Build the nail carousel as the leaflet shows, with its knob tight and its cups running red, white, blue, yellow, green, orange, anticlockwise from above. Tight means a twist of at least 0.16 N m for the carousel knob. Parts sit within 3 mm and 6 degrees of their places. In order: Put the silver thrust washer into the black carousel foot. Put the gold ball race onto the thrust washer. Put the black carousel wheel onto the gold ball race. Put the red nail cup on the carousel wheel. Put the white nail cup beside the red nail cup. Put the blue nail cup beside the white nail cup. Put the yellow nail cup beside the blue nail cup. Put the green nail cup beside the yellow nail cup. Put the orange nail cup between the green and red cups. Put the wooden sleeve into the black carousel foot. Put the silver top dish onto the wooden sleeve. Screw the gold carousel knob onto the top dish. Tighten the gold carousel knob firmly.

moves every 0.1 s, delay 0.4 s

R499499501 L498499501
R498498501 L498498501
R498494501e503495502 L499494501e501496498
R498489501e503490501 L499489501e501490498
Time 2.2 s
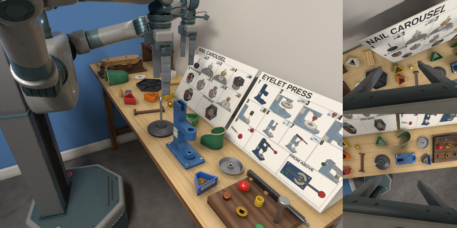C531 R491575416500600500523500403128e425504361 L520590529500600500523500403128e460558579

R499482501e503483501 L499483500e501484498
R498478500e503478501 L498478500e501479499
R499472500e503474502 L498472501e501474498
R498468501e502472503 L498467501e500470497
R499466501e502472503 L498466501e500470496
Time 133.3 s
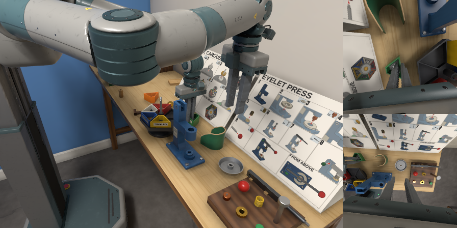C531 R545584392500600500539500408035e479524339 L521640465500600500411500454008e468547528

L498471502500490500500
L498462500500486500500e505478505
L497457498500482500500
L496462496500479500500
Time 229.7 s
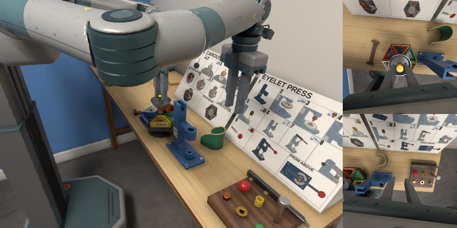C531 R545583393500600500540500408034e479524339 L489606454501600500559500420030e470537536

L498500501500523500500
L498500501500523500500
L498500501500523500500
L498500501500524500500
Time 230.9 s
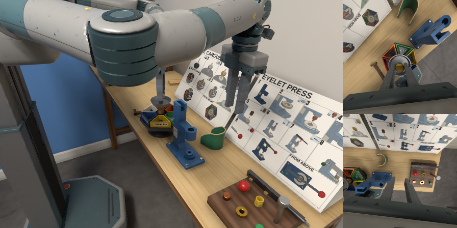C531 R545584392500600500540500408034e479524338 L489606453501600500484500401030e470533536

L499500501500524500500e502495497
L499500501500524500500
L499500501500523500500
L498500501500522500500
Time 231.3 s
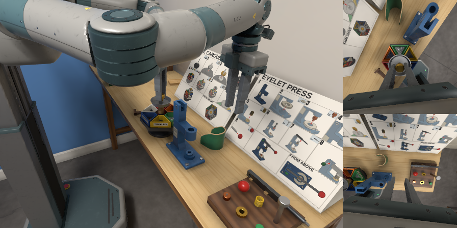C531 R545584393500600500540500408034e479524338 L489606453501600499458500409030e471532536

L498500501500516500500
hold
hold
hold
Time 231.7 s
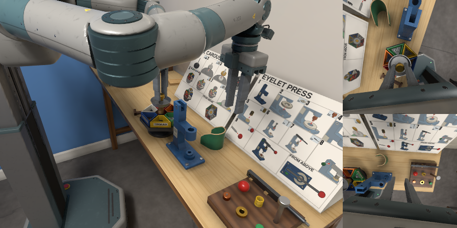C531 R545583393500600500540500408034e479525339 L489606453500600499434500424030e471531536

hold
L499500501500506500500
L499500501501511500500
L499500501501515500500
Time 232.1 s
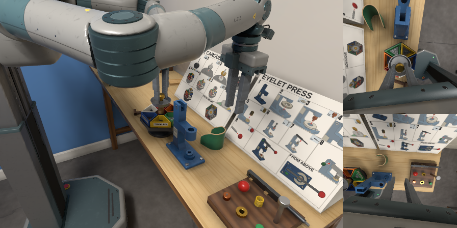C531 R545583393500600500540500408034e479525339 L489606453500600499425500434030e471530536

L499500501500516500500
L499500501500517500500
L498500501500517500500
L498500501500518500500
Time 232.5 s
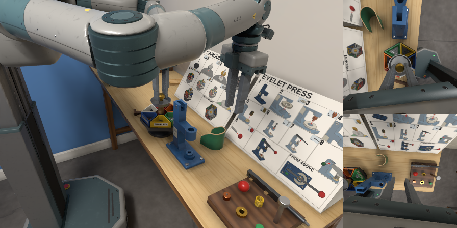C531 R545583393500600500540500408034e479525339 L489606453500600499420500440030e471530536

L499499501500518500500
L499499501500518500500
L499499501500517500500
L499499501500517500500e501496498
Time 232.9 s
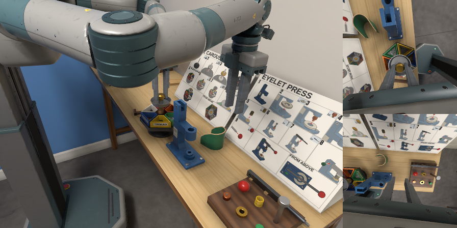C531 R545583393500600500540500408034e479525339 L489606453500600500410500456031e471530536

L499499501500517500504
L499499501500517499500
L499499501500517499500
L499499501500517500500
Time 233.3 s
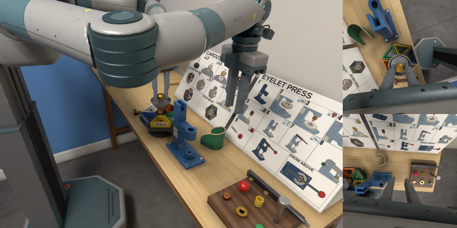C531 R545584392500600500540500408034e479525339 L489606453499600500403499477032e471529536

L499499501500516500500
L499499501500511500500
hold
L499499501500502500504
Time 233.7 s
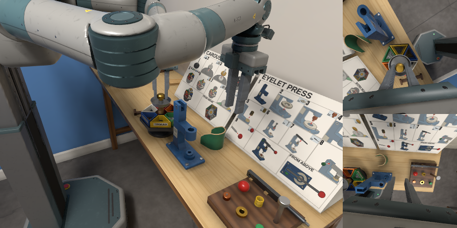C531 R545583393500600500540500408034e479525339 L489606453500600500400500497032e471528536

hold
hold
hold
hold
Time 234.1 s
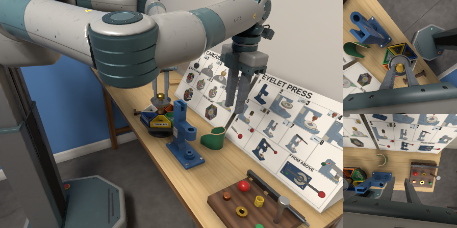C531 R545583393500600500540500408034e479525339 L489606453499600500400499507031e472528536

hold
L499499501500499499490
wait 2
L499499501500500500500
L499499501500503500500
L499499501500507500500
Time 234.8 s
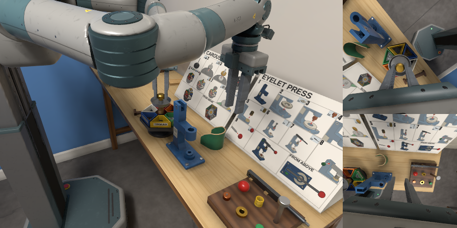C531 R545583393500600500540500408034e479525339 L489606453500600500400500507030e472528536

L499499501500510500500
L499499501500513500500
L499499501500514499500
L499499500500514499500
L499499500500514500500
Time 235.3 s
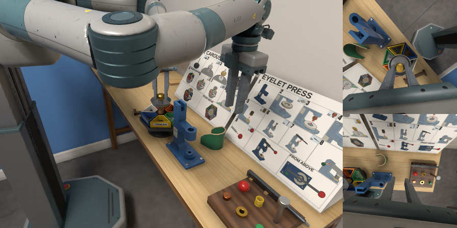C531 R545583393500600500540500408034e479525339 L489606454499600500401499511030e472528536

L499499500500513500500
L499499501500513500500
L499499501499513500500
L499499501499513500500
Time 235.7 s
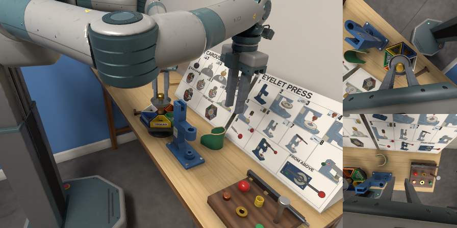C531 R545583393500600500540500408034e479525339 L489606453500600500403500524031e472527536

L499499501500512500500e500496499
L499499501500509499500
hold
hold
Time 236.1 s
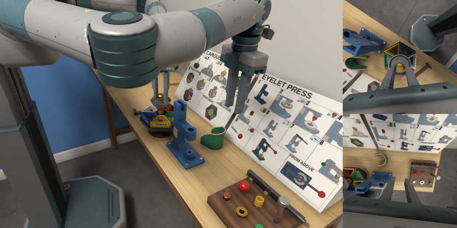C531 R545583393500600500540500408034e479525339 L489606453499600500408499538032e472527536

hold
L499499500500500500514
L499499500500500500513
hold
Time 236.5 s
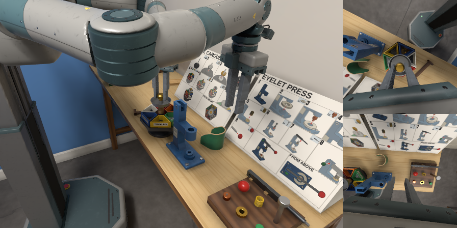C531 R545584393500600500540500408034e479524339 L489606454500600500411500547032e472526536

L498499501
hold
hold
hold
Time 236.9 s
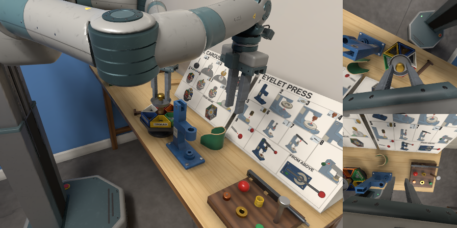C531 R545584393500600500540500408034e479524338 L489606453500600500412499547044e472526536

L498495501
L498490500
L499480500
L499472501500500500505
L498462508500498500500
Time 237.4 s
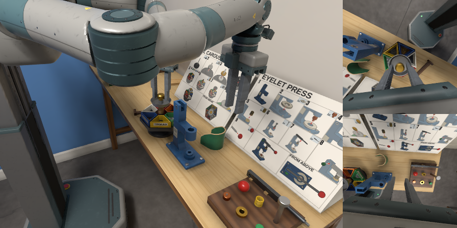C531 R545583393500600500540500408034e479524338 L489606453500600500412500547044e472526536

L496456518500496500515
L495459533500492500500
L494465546500488500514
L493471555500486500500e485481552
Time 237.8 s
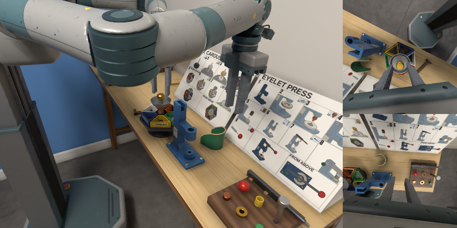C531 R545584393500600500540500408034e479524338 L489599453500600500411500547049e472523536

L492472558500485500513
L492474558500485501500
L492475554500486501507
L493479547500488501500
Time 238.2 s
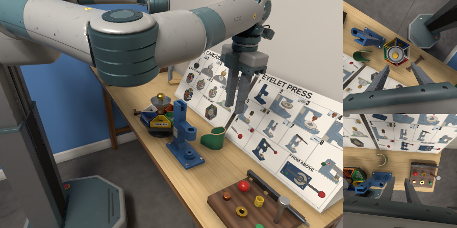C531 R545584393500600500540500408034e479524338 L488585467500600500406500535077e469513550

L494482538501490500503
L495488528501493500500
L496492518501495500500
L497496510
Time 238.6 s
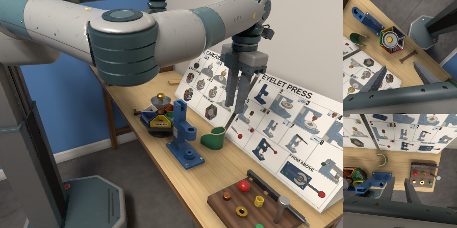C531 R545583393500600500540500408034e479524338 L486577484500600499402500521097e464509564

hold
hold
hold
hold
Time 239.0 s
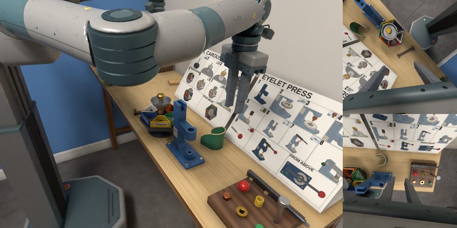C531 R545583393500600500540500408034e479524338 L485573493500600500401500513100e459507573

hold
hold
hold
hold
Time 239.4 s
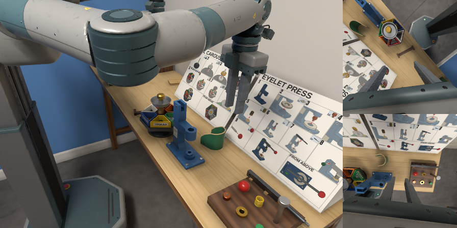C531 R545584393500600500540500408034e479524338 L485573493500600500401500512100e458506574

hold
hold
hold
hold
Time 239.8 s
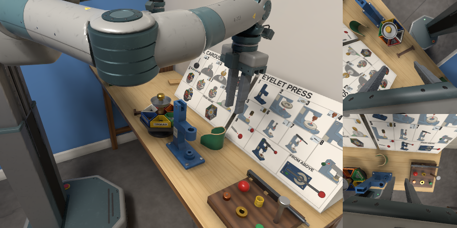C531 R545584393500600500540500408034e479524338 L485573493500600500401500512100e458506574

done
